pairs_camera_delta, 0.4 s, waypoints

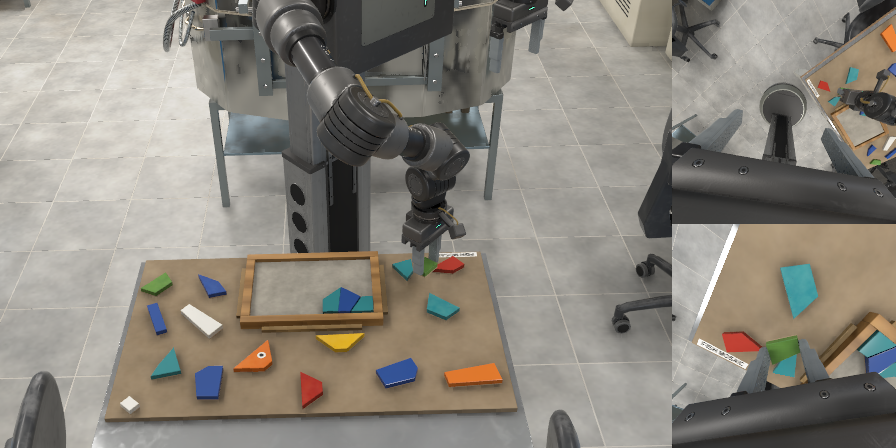R 185 78 1684, 3 79 61, -67 47 -58, 41. L 354 -332 1621, 2 79 61, -75 42 -51, 110. Base. Camera 1172, -2 -79 -61

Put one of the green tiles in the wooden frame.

R: position x=-99 y=-18 z=+37 rotation rx=-0.7 ry=-26.3 rz=-20.0 grip=-10 | L: position x=+0 y=+0 z=+0 | base forward=+0 left=+0 turn_left=+0.0
